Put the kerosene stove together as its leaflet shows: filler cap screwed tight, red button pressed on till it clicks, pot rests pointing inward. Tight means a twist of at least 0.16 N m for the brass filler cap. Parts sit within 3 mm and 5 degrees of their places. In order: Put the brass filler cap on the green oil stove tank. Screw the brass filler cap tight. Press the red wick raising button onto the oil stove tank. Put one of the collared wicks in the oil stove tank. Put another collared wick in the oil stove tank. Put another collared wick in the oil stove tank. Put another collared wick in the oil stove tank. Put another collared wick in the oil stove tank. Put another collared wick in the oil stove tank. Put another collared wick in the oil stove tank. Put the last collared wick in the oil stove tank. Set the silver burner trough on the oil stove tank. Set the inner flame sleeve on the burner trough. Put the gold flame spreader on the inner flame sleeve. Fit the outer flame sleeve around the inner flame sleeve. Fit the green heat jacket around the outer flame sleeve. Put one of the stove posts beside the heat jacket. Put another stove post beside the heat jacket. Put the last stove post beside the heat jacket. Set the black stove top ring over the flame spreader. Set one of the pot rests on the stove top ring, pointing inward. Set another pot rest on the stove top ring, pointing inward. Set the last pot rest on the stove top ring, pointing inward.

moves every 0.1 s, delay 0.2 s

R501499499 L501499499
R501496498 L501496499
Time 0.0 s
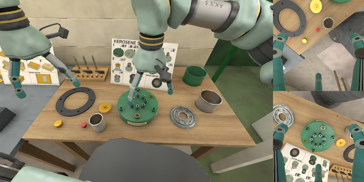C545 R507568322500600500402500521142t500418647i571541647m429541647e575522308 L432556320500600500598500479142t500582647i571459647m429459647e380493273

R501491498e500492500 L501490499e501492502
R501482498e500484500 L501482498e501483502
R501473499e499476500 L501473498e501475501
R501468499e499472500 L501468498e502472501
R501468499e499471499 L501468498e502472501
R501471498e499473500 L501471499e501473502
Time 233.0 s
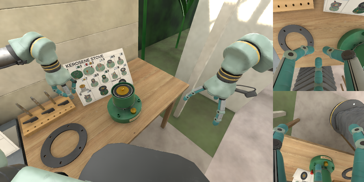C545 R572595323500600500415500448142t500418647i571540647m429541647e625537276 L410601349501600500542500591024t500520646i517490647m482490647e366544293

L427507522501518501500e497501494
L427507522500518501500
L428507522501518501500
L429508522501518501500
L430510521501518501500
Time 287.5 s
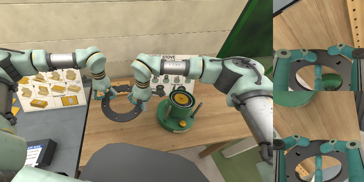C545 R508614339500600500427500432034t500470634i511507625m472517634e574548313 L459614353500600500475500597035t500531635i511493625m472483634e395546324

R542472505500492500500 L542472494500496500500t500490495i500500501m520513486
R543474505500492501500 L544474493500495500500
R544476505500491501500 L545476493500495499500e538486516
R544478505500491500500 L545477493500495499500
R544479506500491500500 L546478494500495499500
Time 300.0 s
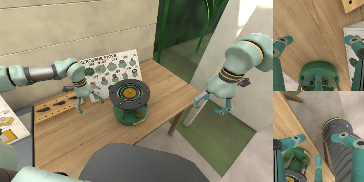C545 R574595322500600500460500408065t500459643i535520642m465520643e625533274 L425629358500600500444500583120t500568647i559466647m441466647e376554309

L435507541t500495500i490506500m510506500
L436508540501501501500t500493500i490506500m510506500
L441512537t500492500i490506500m510506500
L448515532t500491500i490506500m510506500
L463517522t500491500i490506500m510506500
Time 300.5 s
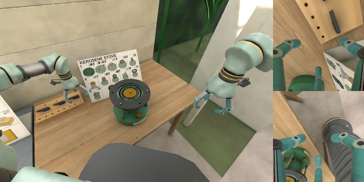C545 R574595322500600500460500408065t500459643i535520642m465520643e625533274 L399633376501600499445501583089t500558647i544475647m457475647e378556310

L478516513t500491500i489506500m511506500
L491511505t500492500i489506500m511506500
Lt500489500i489506500m511506500
Lt500488500i489506500m511506500
Lt500488500i495503500m505503500
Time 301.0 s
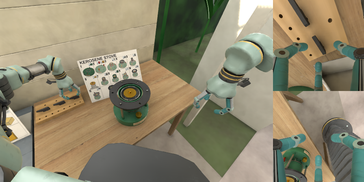C545 R574595322500600500460500408065t500459643i535520642m465520643e625533274 L388640382500600500445500583057t500544647i528484647m472484647e382560314

Lt500487500i495503500m504502500
Lt500488500i498501500
Lt500496498i491505497m509505497
Lt500500499i499500500m501501500
L502500500t500496499i496502499m504502499
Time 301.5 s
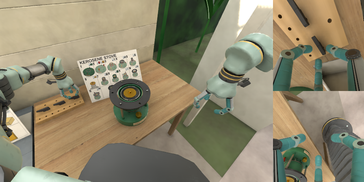C545 R574595322500600500460500408065t500459643i535520642m465520643e625533274 L388640382500600500445500583033t500526647i520488646m480488646e382561314

L505503502500501500500t500489498i491505496m509505496
L507510504t500482494i482511490m518510490
L506518503t500501501i505497501m495497501
L503520501
L502518499t500508504i511494506m490494506
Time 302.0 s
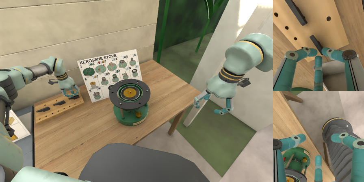C545 R574595322500600500460500408065t500459643i535520642m465520643e625533274 L390643384500600500446500584005t500514642i508496641m492495641e385563316

L501514498t500498502i502499504m498499504
Li503498504m497499504
Lt500495500m497498504
Lt500494500i501497504m498498504
L498514498499501500500t500494500m498498504
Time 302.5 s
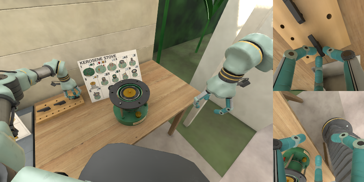C545 R573595323499600500460500408065t500459643i535520642m465520643e624534276 L390645386500600501445499584015t500518647i514495643m489495643e385565319

L498514498t500495500m498498504
Lt500499500m498499504
Lt500500499i500497503m499499503
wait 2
L497511497
L496505497i501496504m498499504
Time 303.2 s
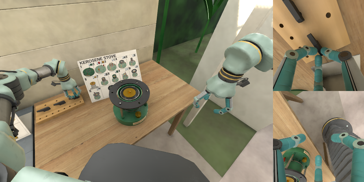C545 R573595323499600500460500408065t500459643i535520642m465520643e624534276 L390645386500600501446499584009t500515647i512496643m491495643e385564319

L497495497i501496504
L498483497499501501500i505494503m499499503
L505468494500503500500m501501502
L516451491500507500500i504497501m503502501
L528444486501511500500m504503500
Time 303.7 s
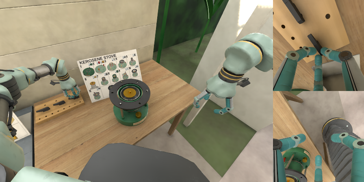C546 R574595322500600500460500408065t500459643i535520642m465520643e626533274 L391641384500600500447500585012t500515646i515492646m490494646e384561315

Re499501502 L538445483500515500500m505503500e493470494
L546452481500517500500t500494498i493504497m507504496e497474497
L551458481500520500500t500484492i480512488m518510486e501477500
L553464480500521500500t500496500i496502500m501500500
L555468478500522500500t500499502i500500503
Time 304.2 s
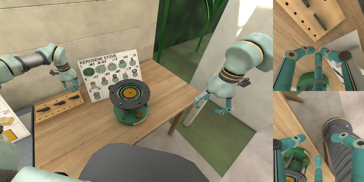C545 R574595322500600500460500408065t500459643i535520642m465520643e625533274 L406619378500600501466499594000t500510645i510494644m498498644e379549312

L557471477500523500500t500499502
L559473476500524500500t500496500i497502501
L560476476500524500500t500494499i495503500
L561478476500524500500i495503499
L561480476500524500500i494503499
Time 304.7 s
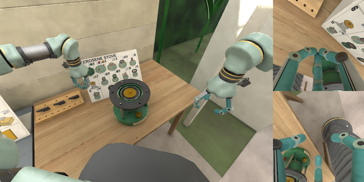C545 R574595322500600500460500408065t500459643i535520642m465520643e625533274 L431607368500600502500498600001t500509647i510494647m496496647e383543315

L561481476500524500500t500491496i489506494m510508494
L561483476500525500500t500482488i477513483m522515483
L562484476500525500500t500473481i468518471m531520471
L562485476501525500500t500473481m531520470
L562485475501525500500t500474482e542485522
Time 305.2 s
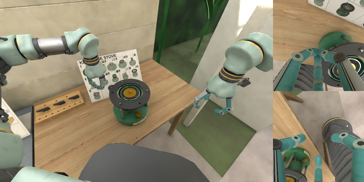C545 R574595322500600500460500408065t500459643i535520642m465520643e625533274 L457600358500600502536498593000t500506646i507497647m497496647e394537323

L562487475501525500500
L562489475500525500500
L561493475500525500500
L561498476500524500500
L555506478500522500500
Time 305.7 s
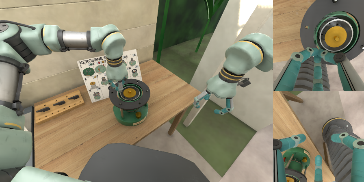C545 R573595322500600500460500408065t500459643i535520642m465520643e625533274 L483595347500600504568497574000t500505646i507497646m497496647e414531331

L546516482501518500500
L531522487501513500500
L516522492
L505516496500503499500
L500508498
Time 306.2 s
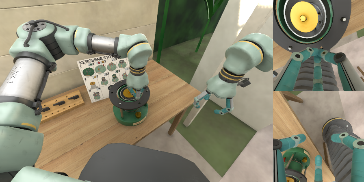C545 R573595322500600500460500408065t500459643i535520642m465520643e625533274 L501602340500600504584498555000t500505646i507497646m497496647e431534336

hold
hold
L499499499
hold
hold
hold
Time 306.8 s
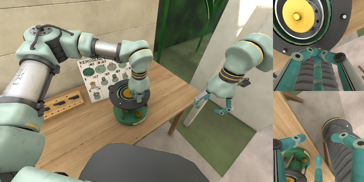C545 R573595322500600500460500408065t500459643i535520642m465520643e625533274 L501604340501600504584497554000t500505646i507497646m497496647e431536337

L498499499
L497499499
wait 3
L495493501500498500500
L488488503500496500500t500475483i469516473m529520472
L473485509500489500500t500485489i478511482m520514481
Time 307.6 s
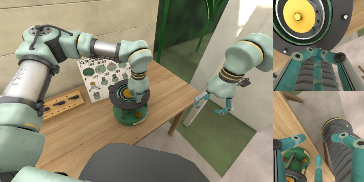C545 R573595322500600500460500408065t500459643i535520642m465520643e625533274 L501604340501600504584497554000t500505646i507497646m497496647e430536337

L456488515499483499500t500503497i497500495m499502495
L441494521499477499500t500517500i512492500m484493500
L431499524499473499500t500516501i513491501m483492501
L427504525499471500500t500514502
L426506525499471500500t500506501
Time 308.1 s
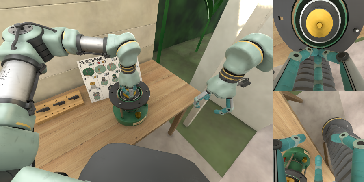C545 R573595322499600500460500408065t500459643i535520642m465520643e625533274 L486600346501600503570497571009t500515645i511494645m491494645e413535332

L426507525499471500500
L426507526499471500500i501499500
L426508526500470500500
L427510526500470500500
L427512525500471500500
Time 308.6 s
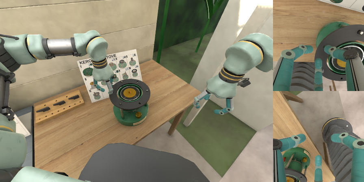C545 R574595322500600500460500408065t500459643i535520642m465520643e625533274 L454603358501600502534498594031t500524647i521489646m480488646e391539321

L428513525499471500500
L428516525499472501500
L429519525500472501500
L431524525500472501500
L433529524500473501500
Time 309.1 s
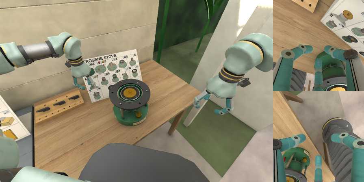C545 R574595322500600500460500408065t500459643i535520642m465520643e625533274 L424609371501600500491500600031t500524647i521488646m480488646e381545313

L437536522500474501500
L443543520500477501500
L455549515500482501500
L468550510501487501500
L482542506501492501500
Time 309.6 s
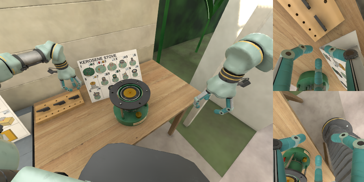C545 R574595322500600500460500408065t500459643i535520642m465520643e626533274 L396624381500600499454501589031t500524647i521488646m480488646e381554314

L492530502
L498516500
L501506499501500500500
hold
hold
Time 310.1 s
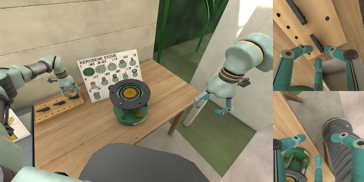C545 R574595322500600500460500408065t500459643i535520642m465520643e626533274 L389640384500600500446500584032t500524647i521488646m480488646e384561315

hold
hold
hold
L502498498
L503497498
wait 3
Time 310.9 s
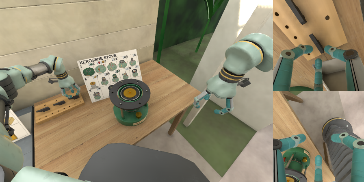C545 R574595322500600500460500408065t500459643i535520642m465520643e625533274 L390640384500600500446500584032t500524647i521488646m480488646e384561315

L500503498
L501509498
L501516498
L501520498
L501519498
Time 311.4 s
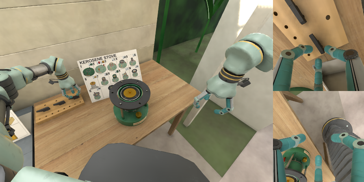C545 R574595322500600500460500408065t500459643i535520642m465520643e625533274 L390643384500600500446500584032t500524647i521488646m480488646e384562316

L501514498
L501507499
hold
hold
Lt500495500i497502500m503502500
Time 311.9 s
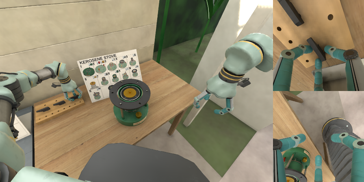C545 R574595322500600500460500408065t500459643i535520642m465520643e625533274 L390649384500600500446500584032t500524647i521488646m480488646e386566316

Li496502500m504502500
Lt500494500i496502500m504502500
Lt500494500i496502500m504502500
Lt500495500i496502500m504502500
L501498498t500494500i496502500m504503500
Lt500499500i496503500m504503500
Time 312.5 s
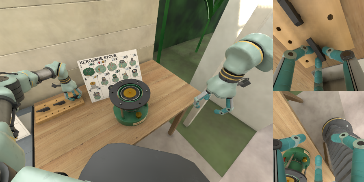C545 R574595322500600500460500408065t500459643i535520642m465520643e625533274 L390649384500600500446500584020t500516647i516491647m484491647e386566316

Li500501500m504503500
Lt500493497i494504497m506504497
Lt500482490i482511488m517511488
Lt500473484i472517479m526516479
Lt500473483i474517478m526517477
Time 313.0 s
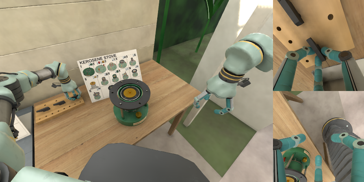C545 R574595322500600500460500408065t500459643i535520642m465520643e625533274 L390649384500600500446500584012t500515647i512492646m489492646e386566316

Lm523517480
hold
hold
hold
L501492498e502494502
L501485498
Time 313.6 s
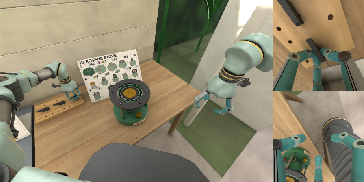C545 R574595322500600500460500408065t500459643i535520642m465520643e625533274 L390649383500600500446500584004t500513646i505493643m495493643e386566316

L501475498
L504467497500501500500
L512456495500505500500
L522447491500508500500
L533445487500513500500
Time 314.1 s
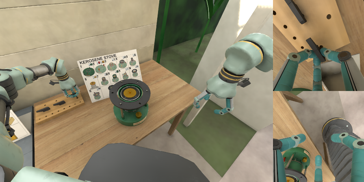C545 R574595322500600500460500408065t500459643i535520642m465520643e626533274 L391639383500600500447500585004t500513646i505493643m495493643e383559315

L541449483500516500500
L547455481500519500500
L551460480500520500500
L555465478500522500500
L557468478500522500500
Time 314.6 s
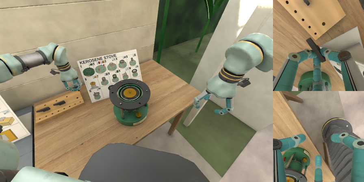C545 R574595322500600500460500408065t500459643i535520642m465520643e625533274 L408618377500600501469499595004t500513646i505493643m495493643e379549312

L559471477500523500500
L559474477500524500500
L560477476500524500500
L561478476500524500500
L561480475500524500500e527483520
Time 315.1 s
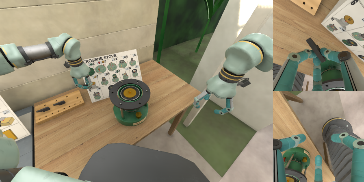C545 R574595322500600500460500408065t500459643i535520642m465520643e625533274 L433607367500600502503498600004t500513646i505493643m495493643e384543315

L562481476500525500500
L561483476501525500500
L562484475500525500500
L561485475500525500500
L562485475500525500500
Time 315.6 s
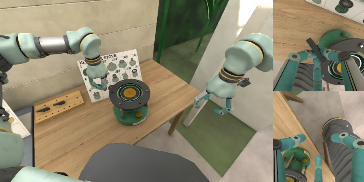C545 R574595322500600500460500408065t500459643i535520642m465520643e625533274 L459599357500600503539498592004t500513646i505493643m495493643e396536323

L562487476501525500500
L562490476501525500500
L562494476501525500500
L560500476500524500500
L551510479500520500500
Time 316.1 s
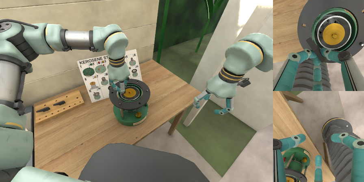C545 R573595322500600500460500408065t500459643i535520642m465520643e625533274 L485595346500600504570498572004t500513646i505493643m495493643e416531332

L540519483500516500500
L524522489500510499500
L511520494
L503513497500502499500
hold
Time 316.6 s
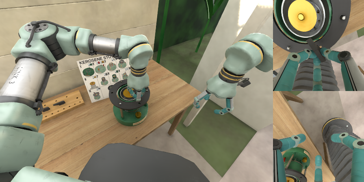C545 R573595322500600500460500408065t500459643i535520642m465520643e625533274 L501602340500600503584498555004t500513646i505493643m495493643e431535336

hold
hold
hold
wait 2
L497499500
hold
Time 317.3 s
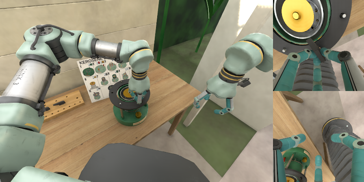C545 R573595322500600500460500408065t500459643i535520642m465520643e625533274 L502604340501600503584498554004t500513646i505493643m495493643e431536337

hold
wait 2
L498499499
L498499499501501499500
L498501499
L499502499
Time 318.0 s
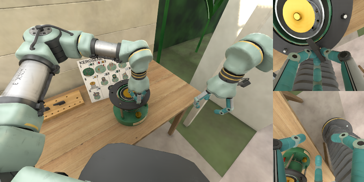C545 R573595322500600500460500408065t500459643i535520642m465520643e625533274 L501604340501600504584497554004t500513646i505493643m495493643e430536337

L499503499
L499503499
L499504499
L499505499
L499505499
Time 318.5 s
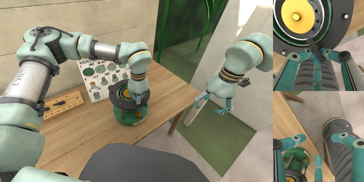C545 R573595322500600500460500408065t500459643i535520642m465520643e625533274 L501606340502600504585496553004t500513646i505493643m495493643e430537337

L499505499
L499504499
hold
hold
L499499498t500479488i482514485m518514485
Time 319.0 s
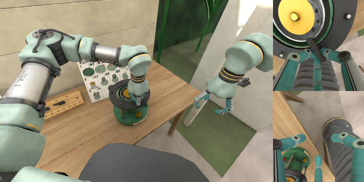C545 R573595322500600500460500408065t500459643i535520642m465520643e625533274 L501608340502600504585496553004t500513646i505493643m495493643e430539337

Lt500492496i493506495m508506495
L499498499t500501500i501500500m499500500
L499498499t500502500i502499500m498499500
L499497499t500503500i502498500m497498500
L499496499t500503500i503498500m497498500
L499489499t500507499i508497501m492497501
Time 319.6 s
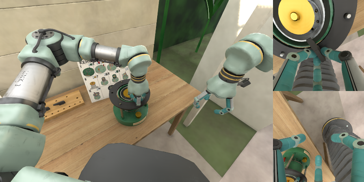C545 R573595322500600500460500408065t500459643i535520642m465520643e625533274 L501608340502600504585496553009t500516647i507491644m493491644e430538337

L498481499500499500500t500506500i510498502m491498502
L493475500500497500500i509499502m491499502
L484475502500495500500t500503500i507499502m493499502
L467482506500489500500
L450491510499483500500t500501500
